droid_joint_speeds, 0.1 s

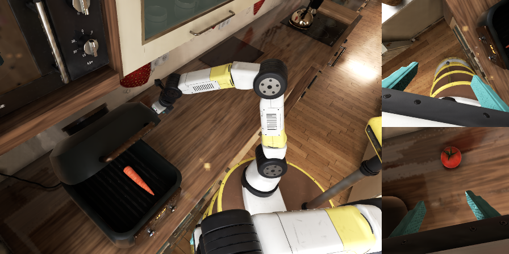R joints 13 14 -12 105 -18 40 31, 564 -428 147, 24 -23 -94, -70 -72 0, 84. L joints -2 5 -5 73 -9 102 -4, 485 246 413, 0 0 -100, 0 -100 0, 110. Camera 594 305 1005, -17 -60 -78, -98 10 14

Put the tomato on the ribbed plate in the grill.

[0.45, 0.48, 0.10, -0.62, 0.34, 0.11, -0.57, 0.24, 0.00, 0.00, 0.00, 0.00, 0.00, 0.00, 0.00, 0.00]
